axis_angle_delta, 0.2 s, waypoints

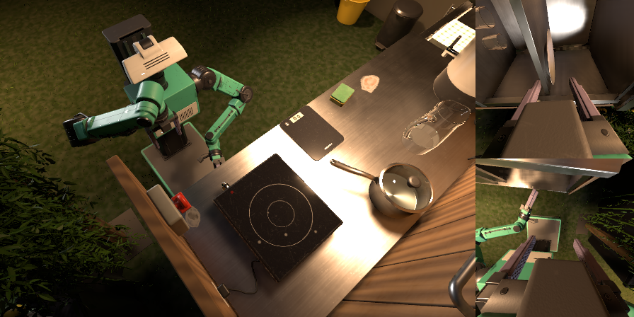R 310 -113 460, 0 0 -100, 0 -100 0, 80. L 430 15 56, 90 -44 -6, 6 -2 100, 59. Camera 842 -237 1282, -34 29 -89, 62 78 1

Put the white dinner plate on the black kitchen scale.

right position: 0.0 -0.1 -0.1
left position: 1.5 -1.3 -0.5; rotation: 0.17 0.48 0.86 2.3; gripper: 1.9
